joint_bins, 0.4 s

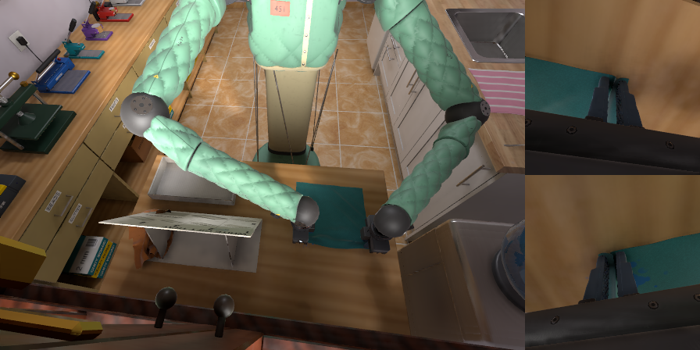R joints 79 16 -110 88 79 -66 -15, 742 72 13, 0 0 -100, -100 -2 0, 11. L joints 39 45 -53 97 56 -89 -49, 750 309 13, 0 -1 -100, 100 2 0, 11. Torso joints 820. Base. Camera 1025 19 868, -52 -10 -85, -11 99 -5

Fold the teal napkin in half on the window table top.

128 128 128 128 128 128 128 10 128 128 128 128 128 128 129 9 128 128 128 128
